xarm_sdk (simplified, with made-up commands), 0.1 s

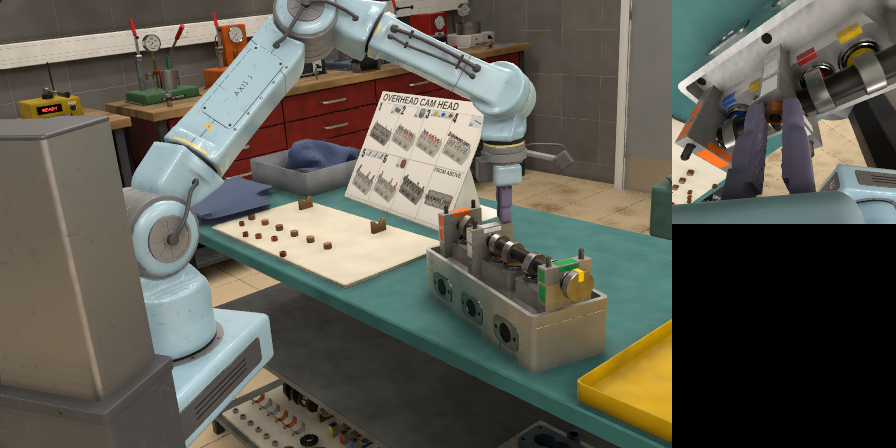R 406 -439 167, 0 0 -100, -92 -40 0, 12. Base. Camera -688 -627 535, 87 39 -32, 38 -92 -9
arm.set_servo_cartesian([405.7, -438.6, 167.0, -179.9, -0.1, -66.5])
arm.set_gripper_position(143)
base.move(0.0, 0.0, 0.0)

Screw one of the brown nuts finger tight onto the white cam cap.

arm.set_servo_cartesian([405.8, -436.3, 167.0, -179.9, -0.1, -85.0])
arm.set_gripper_position(0)
base.move(-0.1, -0.1, 0.0)
